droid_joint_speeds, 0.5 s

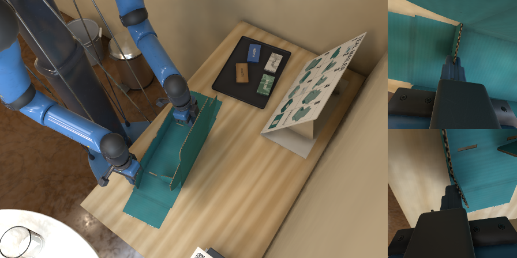R joints 0 -30 110 -6 -73 -90, 268 -236 841, 14 -9 -99, 99 3 14, 0. L joints -35 -10 99 -8 -79 40, 361 53 856, 21 2 -98, 7 -100 0, 2. Torso joints 819. Base. Camera 667 -453 1912, -24 41 -88, 90 44 -4

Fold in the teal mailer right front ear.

[-0.01, 0.11, -0.06, 0.07, -0.05, 0.00, 1.00, 0.00, 0.00, 0.00, 0.00, 0.00, 0.00, 1.00, 0.000, 0.000, 0.000, 0.000]
